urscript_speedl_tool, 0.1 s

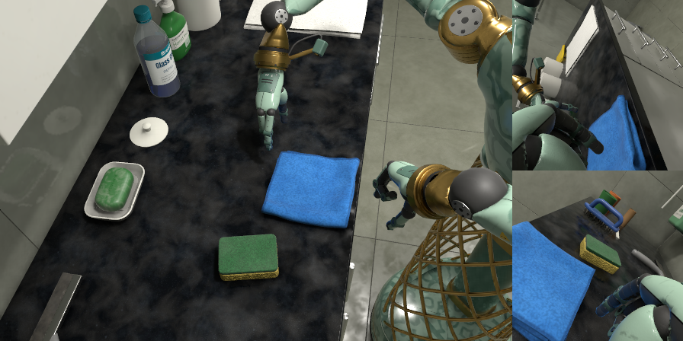R -12 670 579, 10 98 -17, -39 -12 -91, 44, tips 12 1 105, 13 78 105, 5 37 62. L 144 601 363, -28 96 -4, 20 2 -98, 26, tips 13 -13 105, 13 -66 105, 6 -37 63. Camera 724, -6 81 59, 100 7 0

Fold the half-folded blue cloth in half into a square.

speedl(in_tool([0.013, -0.017, 0.029, 0.17, 0.09, 0.04]), a=5) # right
rq_move(116) # right
set_thumb([0.000, 0.000, 0.000]) # right
set_index([0.000, 0.000, 0.000]) # right
set_middle([0.000, 0.000, 0.000]) # right
speedl(in_tool([-0.035, -0.167, 0.119, 0.20, -0.38, 0.55]), a=5) # left
rq_move(173) # left
set_thumb([0.000, 0.000, 0.000]) # left
set_index([0.000, 0.000, 0.000]) # left
set_middle([0.000, 0.000, 0.000]) # left
